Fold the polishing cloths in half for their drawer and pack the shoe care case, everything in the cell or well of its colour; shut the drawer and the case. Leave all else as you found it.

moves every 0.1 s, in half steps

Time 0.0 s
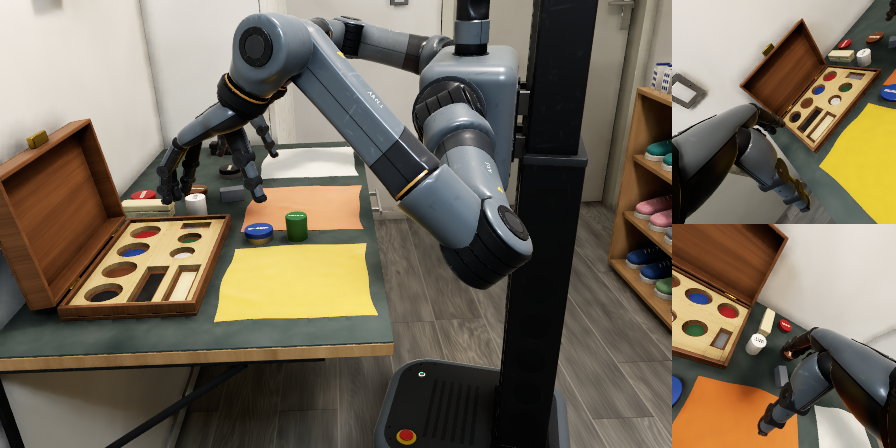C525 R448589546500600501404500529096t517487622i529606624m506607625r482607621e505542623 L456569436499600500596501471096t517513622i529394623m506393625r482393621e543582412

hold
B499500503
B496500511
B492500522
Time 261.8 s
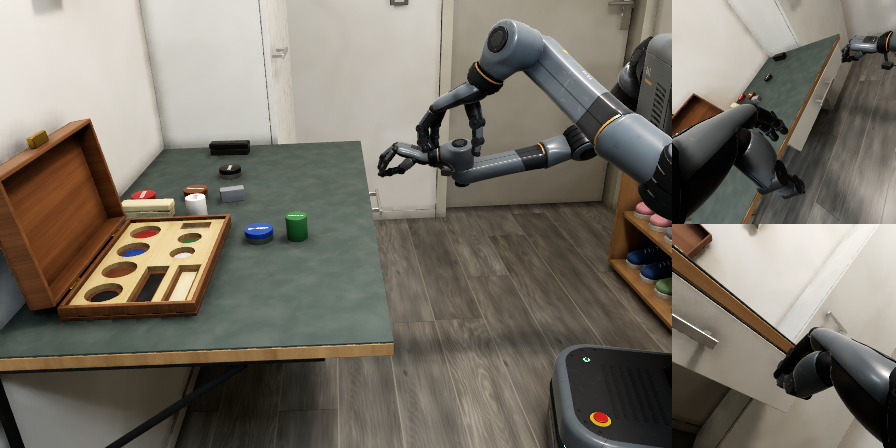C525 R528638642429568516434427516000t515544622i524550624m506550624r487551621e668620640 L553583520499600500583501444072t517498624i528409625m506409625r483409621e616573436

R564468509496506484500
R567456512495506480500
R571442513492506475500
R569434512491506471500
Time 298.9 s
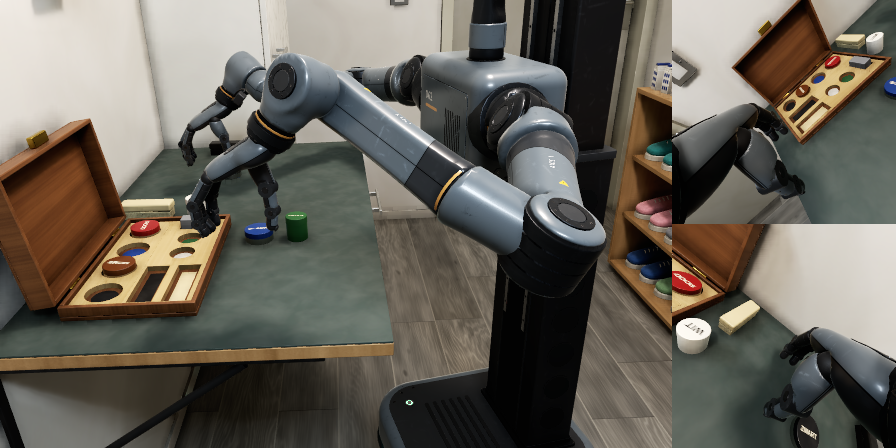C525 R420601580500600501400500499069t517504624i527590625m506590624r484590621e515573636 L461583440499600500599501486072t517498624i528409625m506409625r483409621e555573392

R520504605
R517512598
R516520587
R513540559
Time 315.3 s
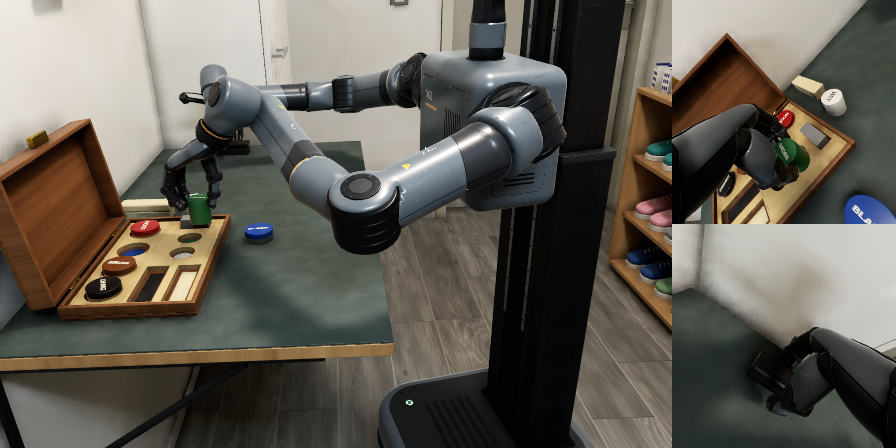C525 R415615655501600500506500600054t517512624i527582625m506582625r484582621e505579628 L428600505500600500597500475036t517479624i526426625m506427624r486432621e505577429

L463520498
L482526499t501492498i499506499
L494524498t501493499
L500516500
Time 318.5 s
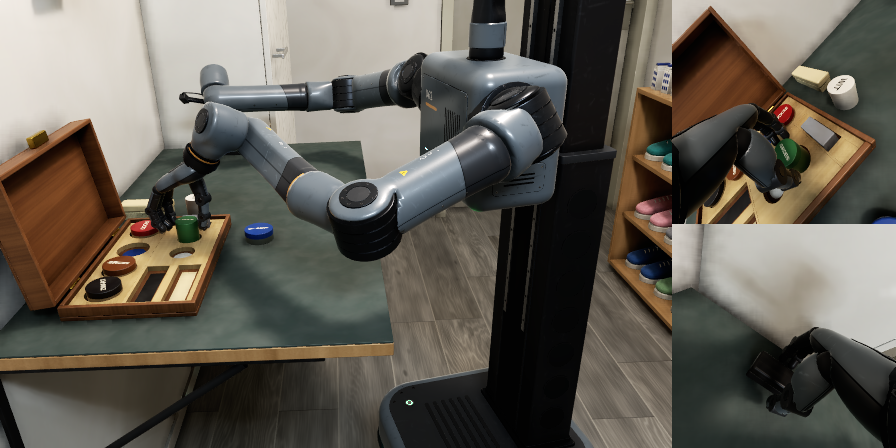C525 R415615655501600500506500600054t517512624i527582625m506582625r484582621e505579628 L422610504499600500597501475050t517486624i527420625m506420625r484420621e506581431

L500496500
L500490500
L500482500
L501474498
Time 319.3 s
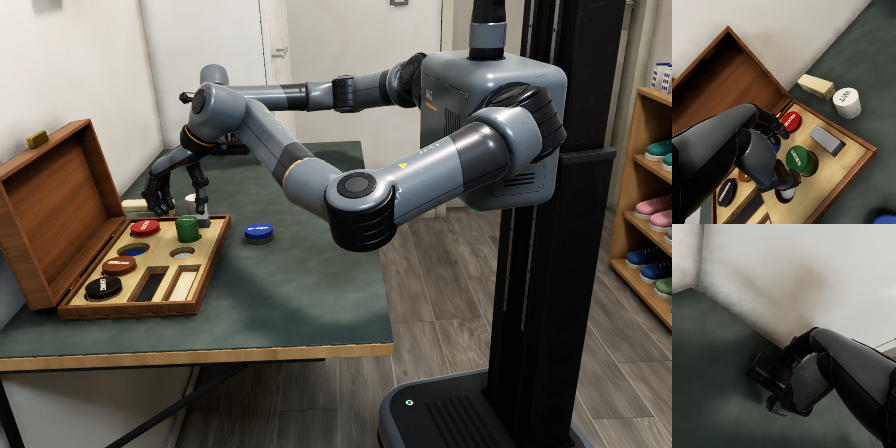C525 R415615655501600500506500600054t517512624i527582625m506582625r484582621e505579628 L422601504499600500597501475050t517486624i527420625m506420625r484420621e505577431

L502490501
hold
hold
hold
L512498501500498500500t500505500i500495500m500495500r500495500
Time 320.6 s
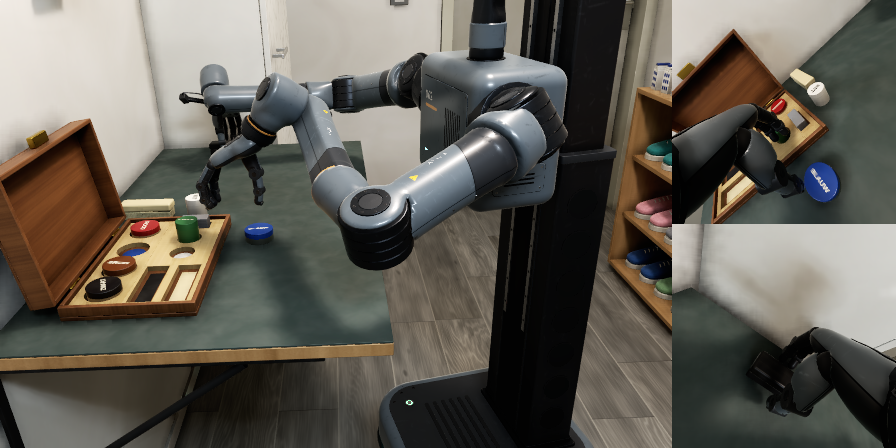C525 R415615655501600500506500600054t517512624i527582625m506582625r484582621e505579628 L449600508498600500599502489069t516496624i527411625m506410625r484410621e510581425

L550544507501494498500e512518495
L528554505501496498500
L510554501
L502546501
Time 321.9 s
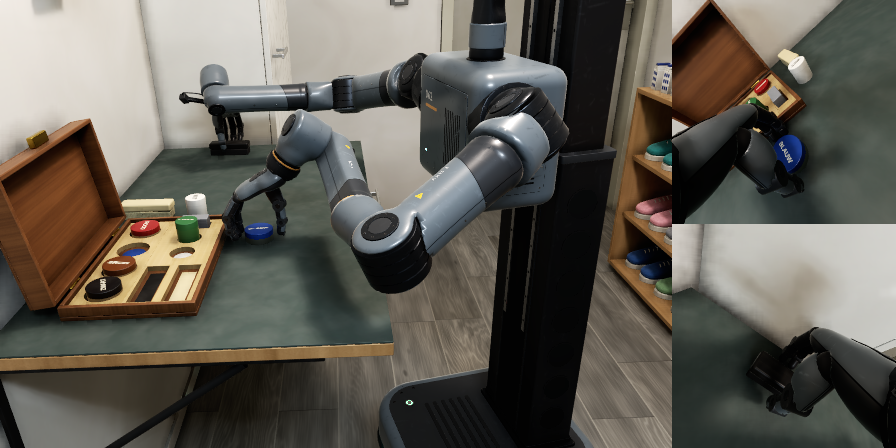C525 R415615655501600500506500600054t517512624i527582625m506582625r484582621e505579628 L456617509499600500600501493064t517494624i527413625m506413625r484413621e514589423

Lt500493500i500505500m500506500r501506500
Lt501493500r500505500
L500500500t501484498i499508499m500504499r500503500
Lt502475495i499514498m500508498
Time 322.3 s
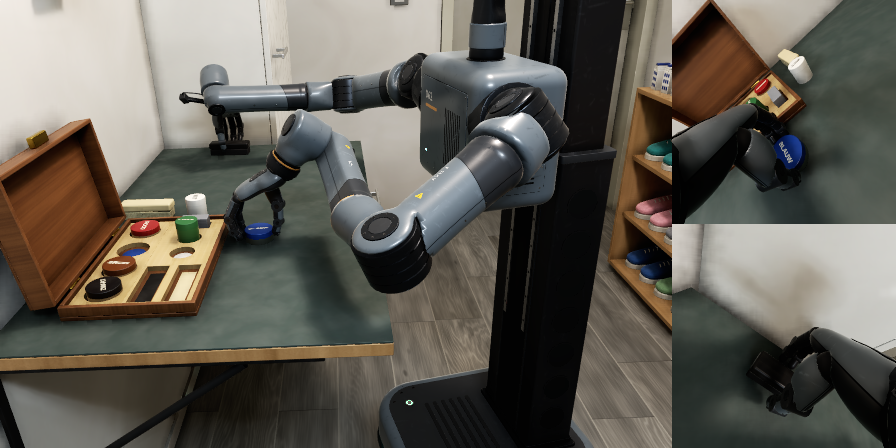C525 R415615655501600500506500600054t517512624i527582625m506582625r484582621e505579628 L456617509499600500600501493049t517484624i527418625m506419625r484420621e514589423

Lt502475495i499515498m500508498r500504500
Lt502478496i499516498m500510499r500504500
L500494500t502482497i499513498m500509499r500505500
L500484500t502486498i499511499m500507499
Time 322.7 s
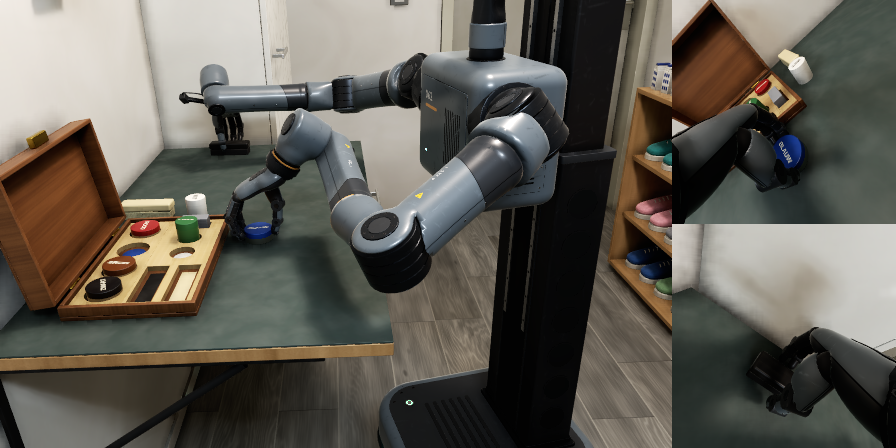C525 R415615655501600500506500600054t517512624i527582625m506582625r484582621e505579628 L456616509499600500600501493048t516484623i527419625m506420625r485425621e514589423

L499472502t501489499i499508499m500505499
L499458502t501493499i500506499m500504499
L494444500t501494500i500505500
L482432497t501495500i500504500m500503500
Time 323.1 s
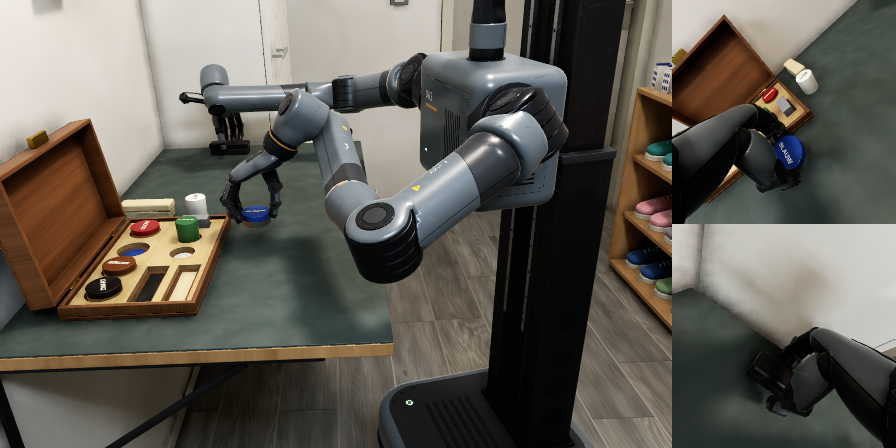C525 R415615655501600500506500600054t517512624i527582625m506582625r484582621e505579628 L455606509499600500600501493049t517486624i527419625m506420624r485426621e512586424

L459438489t501495500m500502500e480462507
L432460482i500503500e481464507
L413480477
L408494473
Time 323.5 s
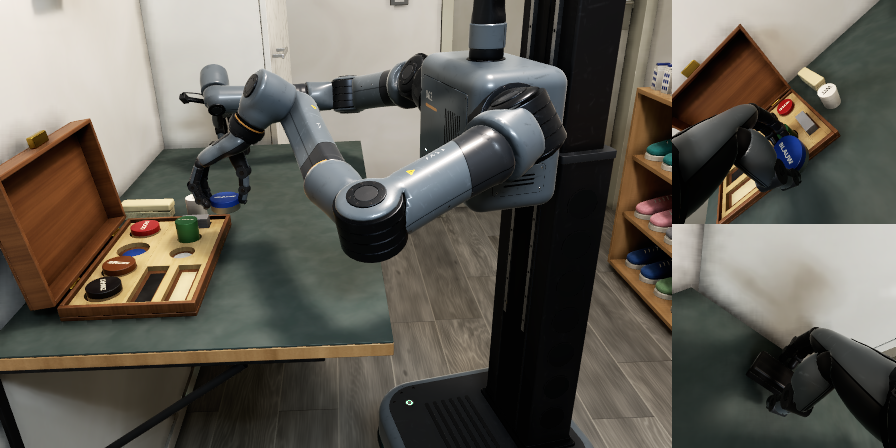C525 R415615655501600500506500600054t517512624i527582625m506582625r484582621e505579628 L439598505499600500600501493050t517486624i527419625m506420625r485426621e508579426

L406500473
L405500475
L405500475
L405500475
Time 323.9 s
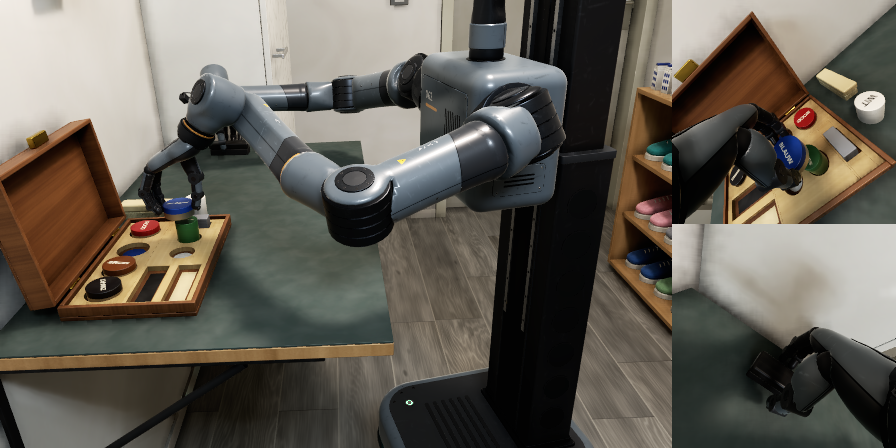C525 R415615655501600500506500600054t517512624i527582625m506582625r484582621e505579628 L418598499500600500600500493050t517486624i527419625m506420625r485426621e504575432

L407502475499500502500e478474536
L413506477
L429518479
L448536484
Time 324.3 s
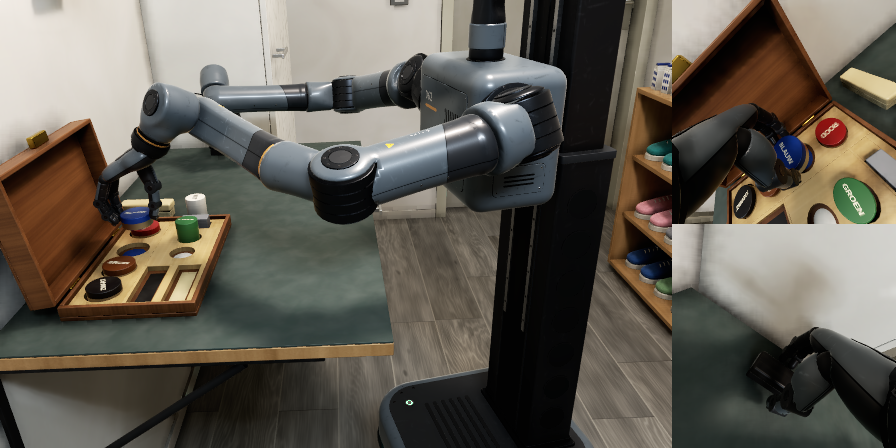C525 R415615655501600500506500600054t517512624i527582625m506582625r484582621e505579628 L401601494500600500600500492050t517486624i527419625m506420625r485426621e499571440

L470544490
L489544495
L498536499
L500522500
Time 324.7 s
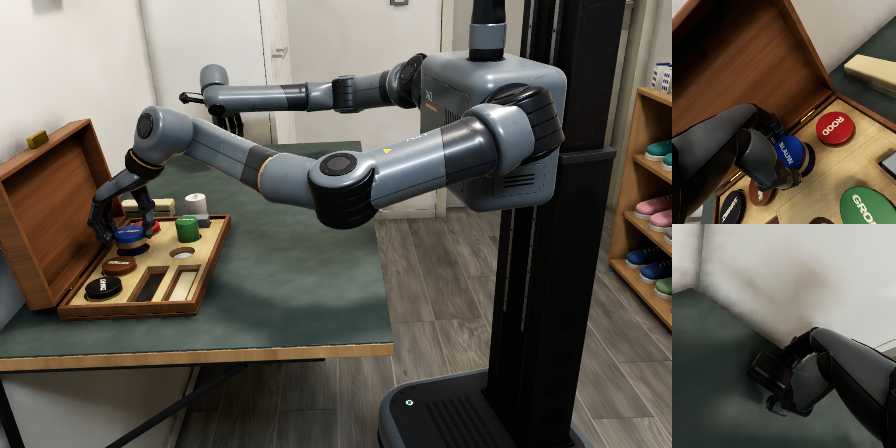C525 R415615655501600500506500600054t517512624i527582625m506582625r484582621e505579628 L398609493499600500600501493050t517486624i527419625m506420625r485426621e499574443

L500514500
hold
hold
hold
L499502502
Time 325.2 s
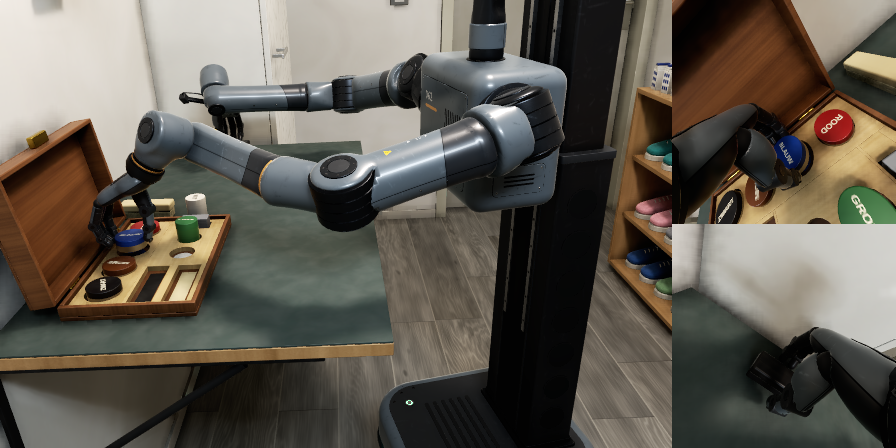C525 R415615655501600500506500600054t517512624i527582625m506582625r484582621e505579628 L398611493499600500600501493050t517486624i527419625m506420625r485426621e499575443

L499506502
L499508502
L502510501
L502508501
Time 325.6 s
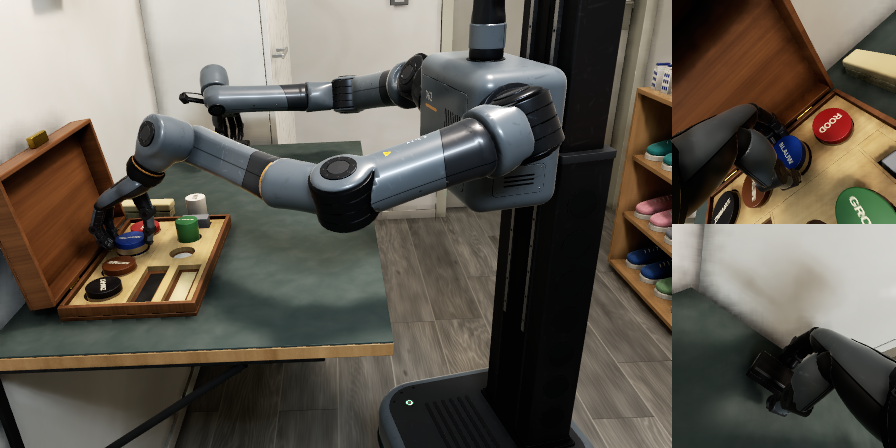C525 R415615655501600500506500600054t517512624i527582625m506582625r484582621e505579628 L398613494499600500600501493050t517486624i527419625m506420625r485426621e499576443

L500506500
L500506500
hold
L502502501
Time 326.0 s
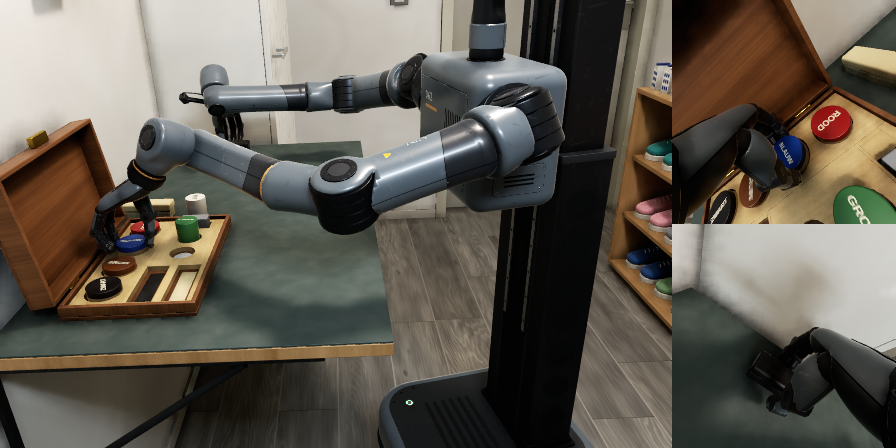C525 R415615655501600500506500600054t517512624i527582625m506582625r484582621e505579628 L398614494499600500600501493050t517486624i527419625m506420625r485426621e499576443

hold
L500500500
hold
Lt500495500i500503500m500501500
L502498499t500498500i500501500
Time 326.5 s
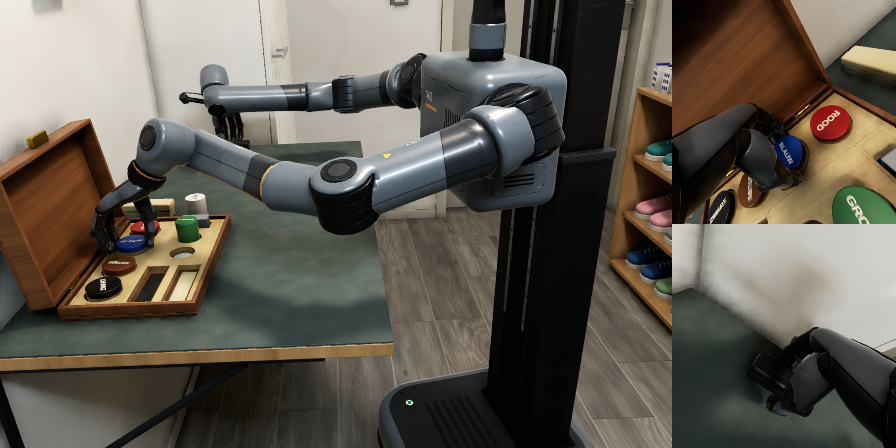C525 R415615655501600500506500600054t517512624i527582625m506582625r484582621e505579628 L398614494499600500600501493050t517486624i527419625m506420625r485426621e499576443

L504498499t500501500i500499500m500499500r500499500
Lt500502500i500499500m500499500r500498500
L502496501t500502500i500498500m500498500r500497500
L500490500t500503500i500497500m500497500r500497500
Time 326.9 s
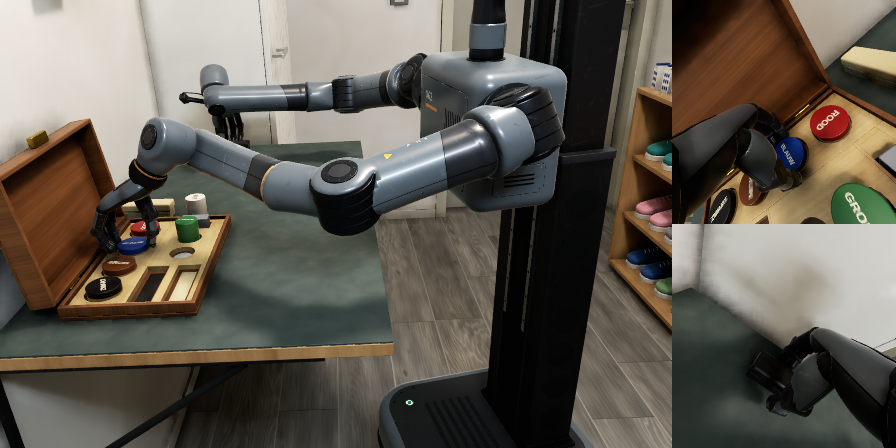C525 R415615655501600500506500600054t517512624i527582625m506582625r484582621e505579628 L399613494499600500600501493053t517488624i527418625m506419625r485424621e500576443

L501480498t500505500i500496500m500496500r500495500
L501470498t500504500i500498500r499491500
L501462498t500502500
L500458500
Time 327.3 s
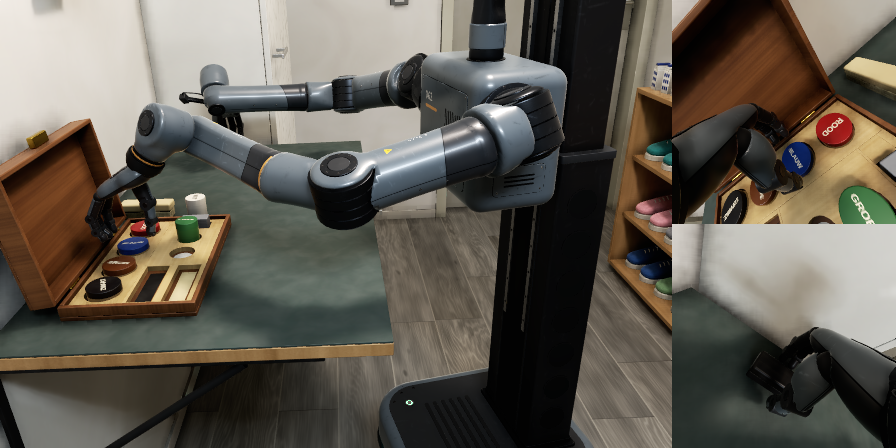C525 R415615655501600500506500600054t517512624i527582625m506582625r484582621e505579628 L399606493499600500600501493060t517492624i527415625m506415625r484415621e499574443

L500460500e496476499
L500472500
L500480500
L502492501
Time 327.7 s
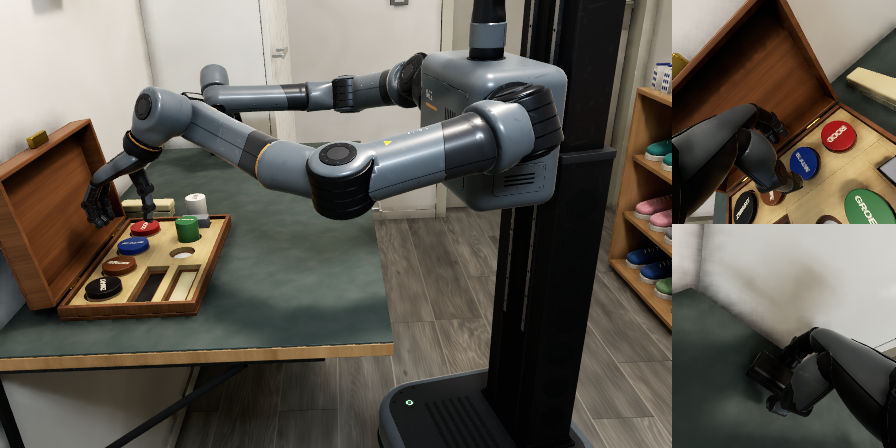C525 R415615655501600500506500600054t517512624i527582625m506582625r484582621e505579628 L399601494499600500600501493060t517492624i527415625m506415625r484415621e498570443

hold
hold
hold
L505498512t500499500m500501500r500502500
L512498526500502500500t500493500i500503500m500503500
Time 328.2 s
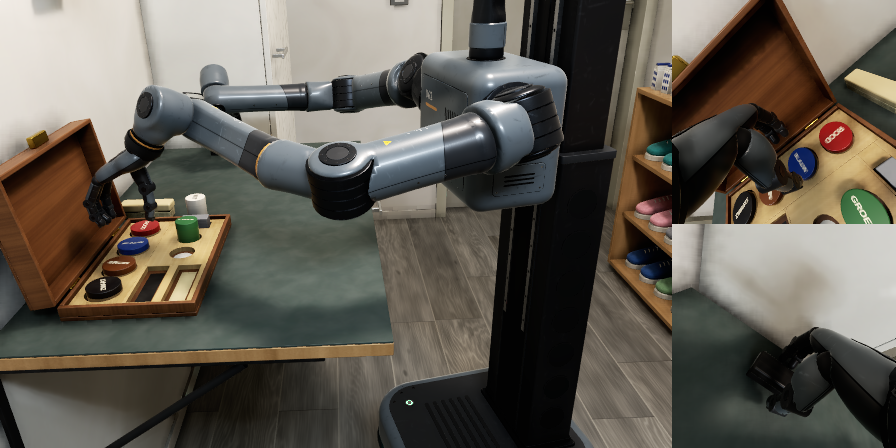C525 R415615655501600500506500600054t517512624i527582625m506582625r484582621e505579628 L400601495499600500600501492060t517491624i527415625m506416625r484415621e498570443

L521496545500504500500t500499500i500501500m500501500
L528496559500504500500t500493499i500504499m500503499
L533496569500506500500t500502500i500500499m500499500
L535496578500506500500m500499500
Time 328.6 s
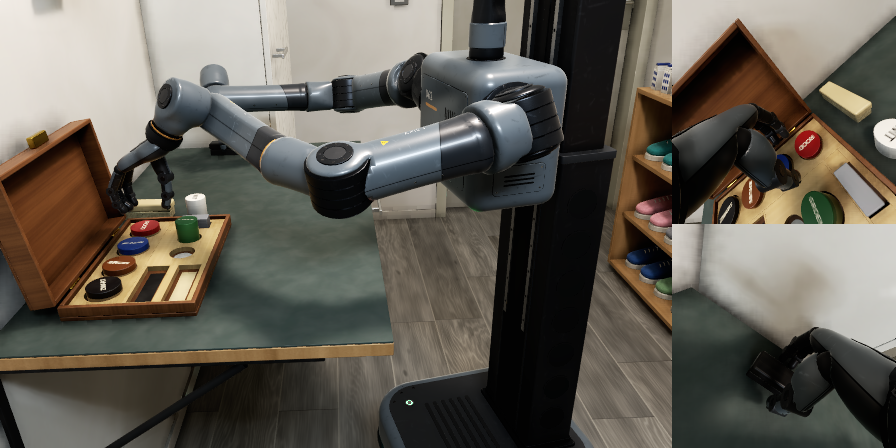C525 R415615655501600500506500600054t517512624i527582625m506582625r484582621e505579628 L406600509499600500599501488053t517487624i527418624m506417625r484416621e498571446

L535492580500506500500t500504500i500498500
L535492578500506500500e492490531
L535492580500508500500
L533494577500506500500
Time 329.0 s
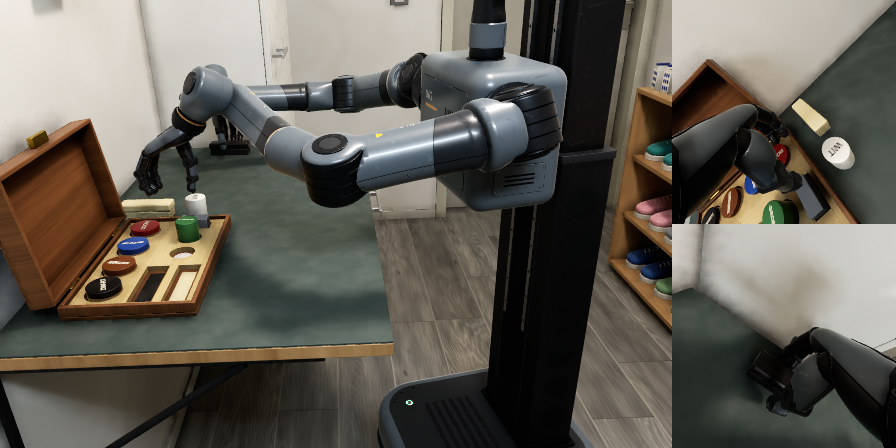C525 R415615655501600500506500600054t517512624i527582625m506582625r484582621e505579628 L413598527499600500599501483057t517490624i527416624m506416625r484416621e496570453

L533506571500506500500
L529522562
L518536540500504500500
L507544519
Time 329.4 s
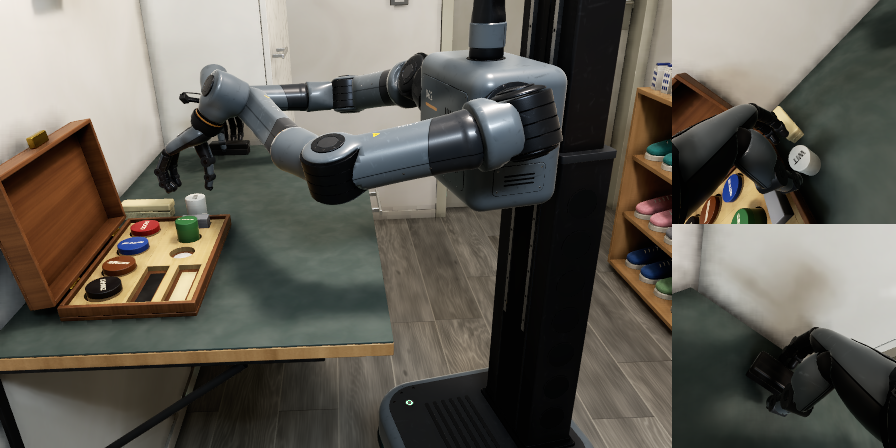C525 R415615655501600500506500600054t517512624i527582625m506582625r484582621e505579628 L418604538499600499598501480057t517490624i527416624m506416625r484416621e496572460

L503544505
L499536502
L500526500
L500516500
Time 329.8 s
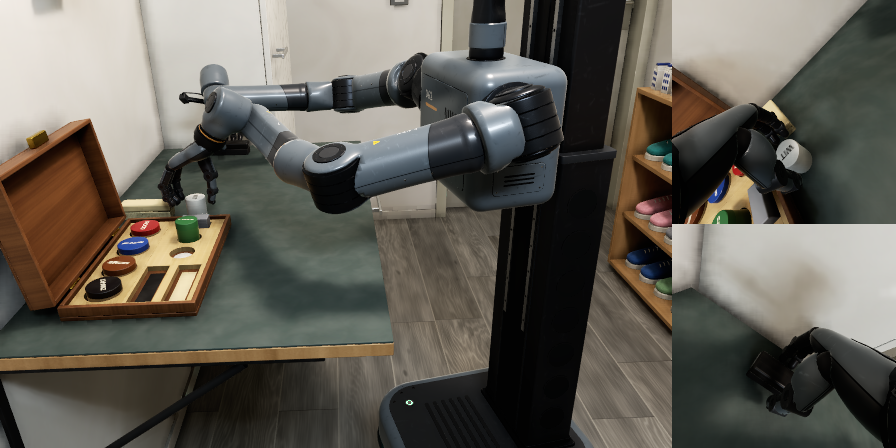C525 R415615655501600500506500600054t517512624i527582625m506582625r484582621e505579628 L418611539499600500598501480057t517490624i527416624m506416625r484416621e497576461

hold
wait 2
Lt500494500i499506501m500506500r500505500
Lt500489500i499512501m500511500r501511500
Lt500496500i500503500m500501500r501506500
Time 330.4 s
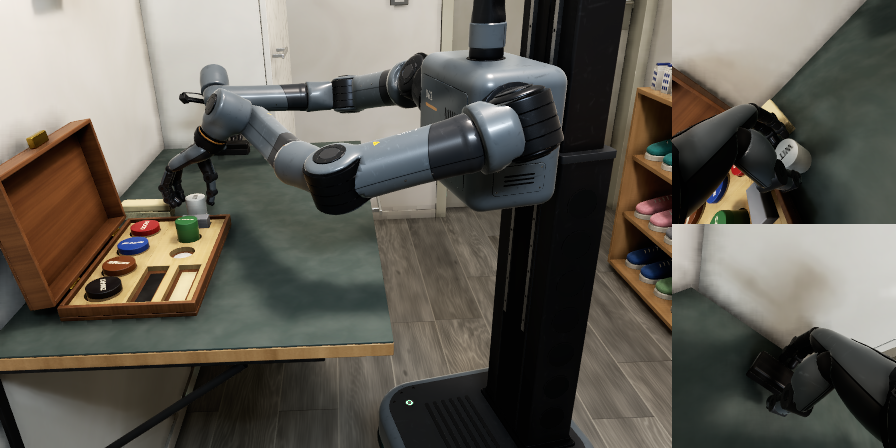C525 R415615655501600500506500600054t517512624i527582625m506582625r484582621e505579628 L418611539499600500598501480048t517486624i526421625m506421625r485421621e497576461

Lt501488498i500507499m500503499r501506500
Lt500498500i500504500m500504500
Lt500497500m500505500r500504500
Lt500504500i500499500m500505500
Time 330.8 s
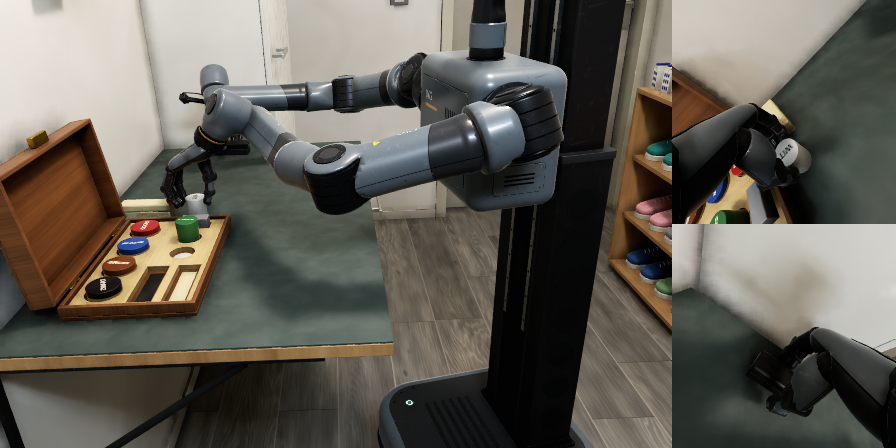C525 R415615655501600500506500600054t517512624i527582625m506582625r484582621e505579628 L418611539499600500598501480038t517481624i526426625m506426625r485427621e497576461

Lt501491499i500504499m500500499r500503500
Lt502481496i499509498m500502499
Lt502476494i499513497m500503498
L500496500t502480495i499514497m500504499
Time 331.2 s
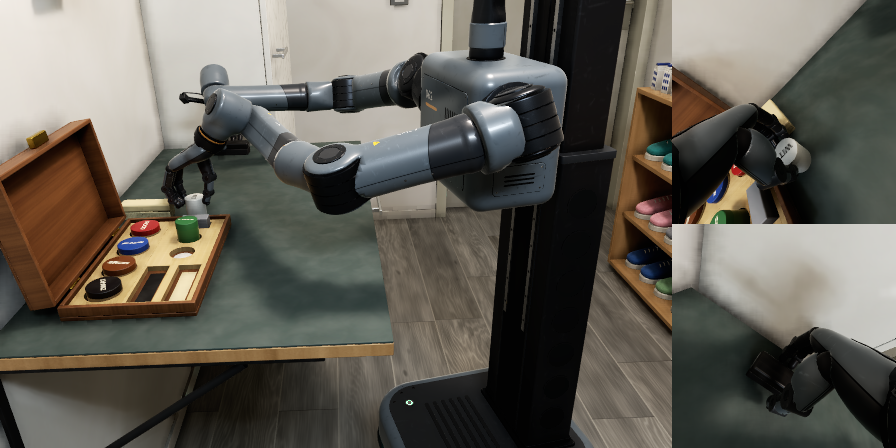C525 R415615655501600500506500600054t517512624i527582625m506582625r484582621e505579628 L418611539499600500598501480035t516477623i526425625m506427624r485430621e497576461

L500486500t502482496i499515497m500506499r500502500
L500470500t502484497m500505499
L500454500t502485497i499513498
L502440492t503487497i499511498m500503499e494468492
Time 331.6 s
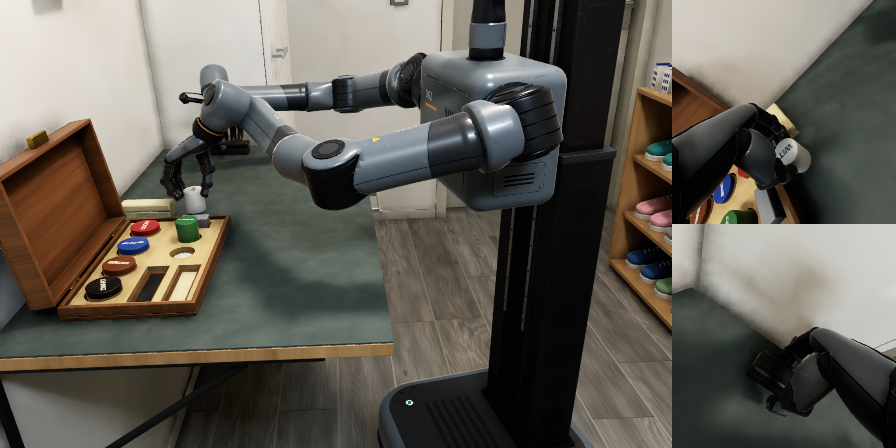C525 R415615655501600500506500600054t517512624i527582625m506582625r484582621e505579628 L418605539499600500598501480034t516478623i526426625m506428624r486432621e496573461

L503430480t503488498i499509499m500502500
L505438458t502490499i499508499
L505460427t502491499m500501500
L507482405t501493499i499507499
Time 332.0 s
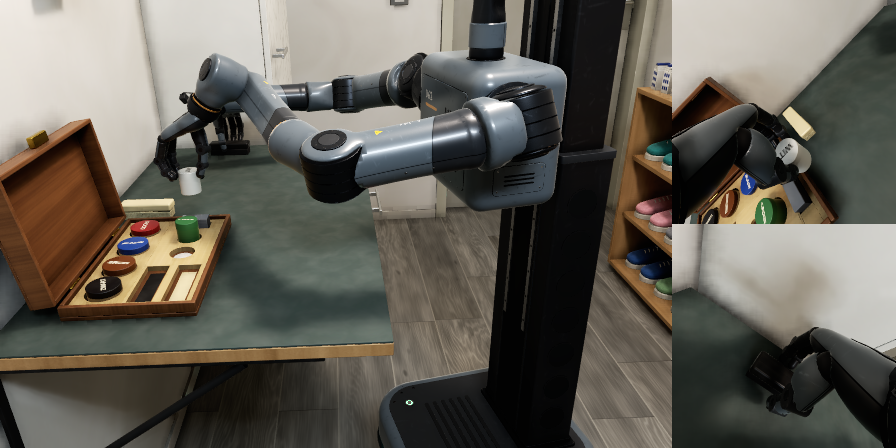C525 R415615656501600500506500600054t517512624i527582625m506582625r484582621e505579628 L419593529498600500598502480035t517478624i526426625m506428624r486432621e496569453

L509494397501500498500t501494499i499506499
L509498397t501496499i500505499m500500499e524510419
L510498401t501497499e529506421
L509500405
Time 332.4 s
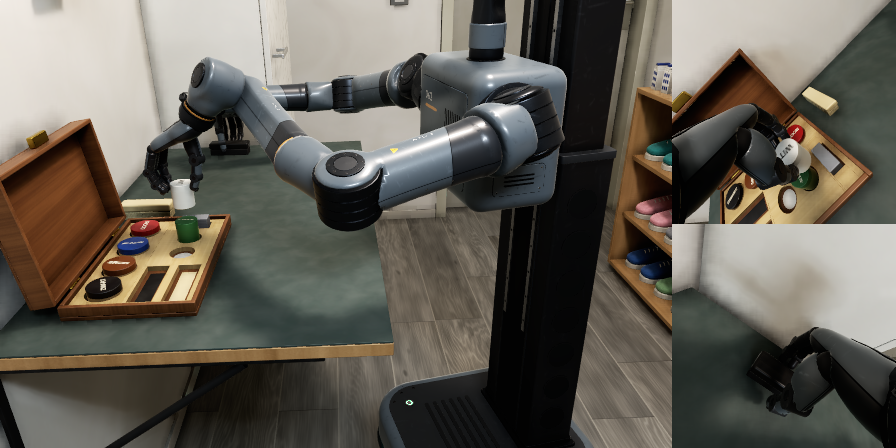C525 R415615655501600500506500600054t517512624i527582625m506582625r484582621e505579628 L421592507499600500598501480036t517479624i526426625m506427624r486432621e502572435

L506506408t501493499i499506499m500501500
L504518424t501488498i499508498m500502500
L504534447t501485497i499510498m500503500
L504544470
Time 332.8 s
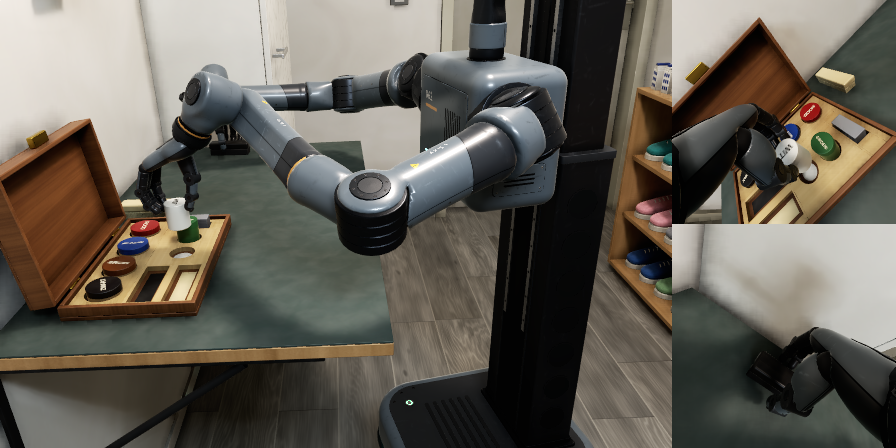C525 R415615655501600500506500600054t517512624i527582625m506582625r484582621e505579628 L423596490499600500598501480035t516479623i526426625m506428624r486432621e508576424

L501542488r500501500
L501534498t502487498
L500526500t502488498
L500514500t502489498
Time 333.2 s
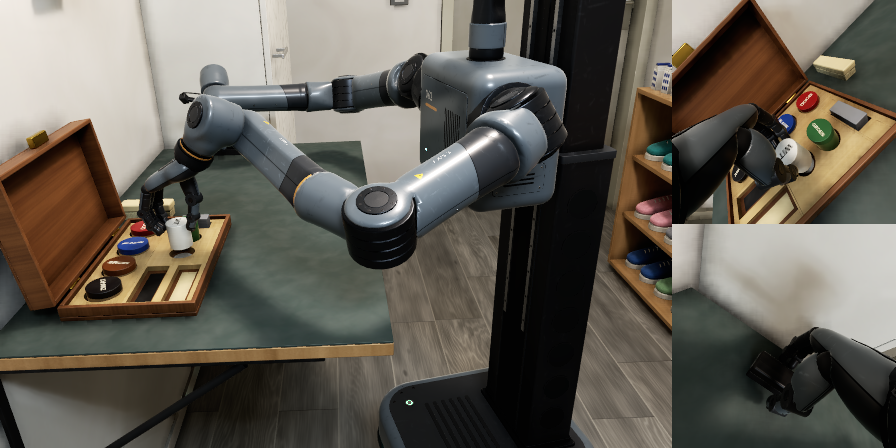C525 R415615655501600500506500600054t517512624i527582625m506582625r484582621e505579628 L423604489499600500598501480035t516478623i526426625m506428624r486433621e510579422

Li499508499
Lt502490499m500502500
Lt502491499
Lt502492499i499507499
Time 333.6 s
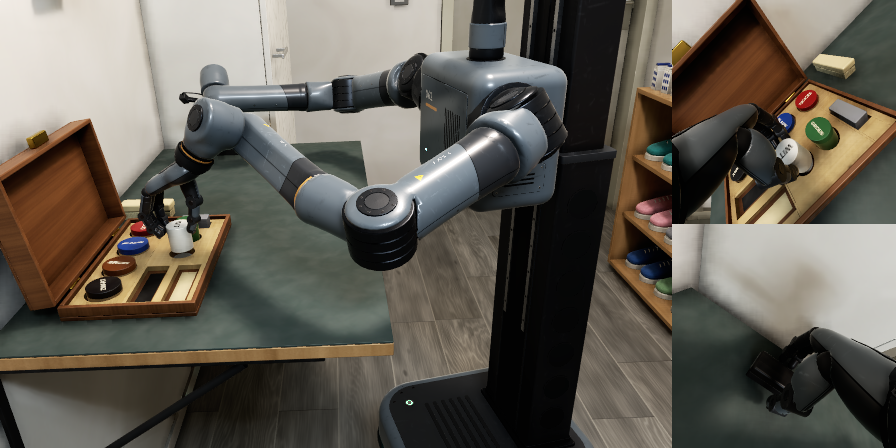C525 R415615655501600500506500600054t517512624i527582625m506582625r484582621e505579628 L423605489499600500598501480035t517479624i526426625m506428624r486433621e511580422

L500502500t502493499i499506499m500501500
L501506498t501494499i500505499
L499510498t501496499m500500499
L499512498t500496499
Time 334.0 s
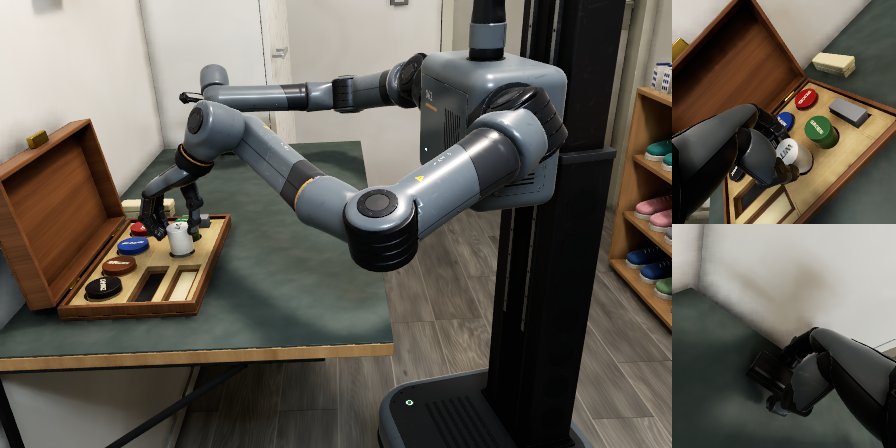C525 R415615655501600500506500600054t517512624i527582625m506582625r484582621e505579628 L422606488499600500598501480036t517479624i526426625m506428624r486433621e511580422

L501512498
L502510499t501492499i499506499m500501500
L502506499t501488498i499508499m500502500
L500504500t501486498i499509499
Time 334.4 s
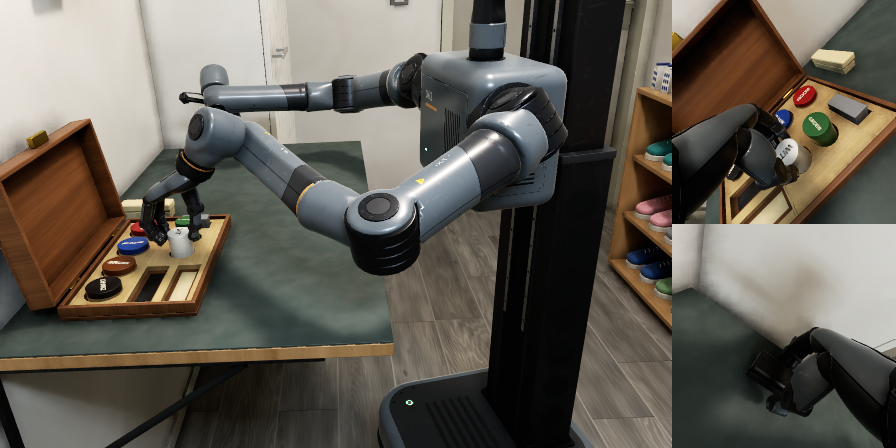C525 R415615655501600500506500600054t517512624i527582625m506582625r484582621e505579628 L423608488499600500598501480036t517480623i526426625m506428624r486433621e511581422

L500504500m500503500
Lt502489498
Lt502492498i499508498m500502499
Lt502494499i499506499
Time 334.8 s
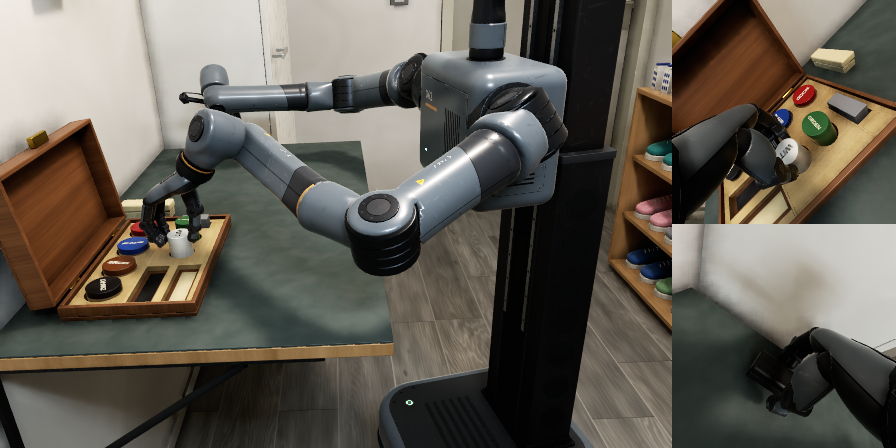C525 R415615655501600500506500600054t517512624i527582625m506582625r484582621e505579628 L423609488499600500598501480035t517479624i526426625m506428624r486433621e511582422

Lt501496500m500501500
Lt500497500i500502500
Lt500499500i500500501m500500501
Lt500500499i500499500m500499500r500499500
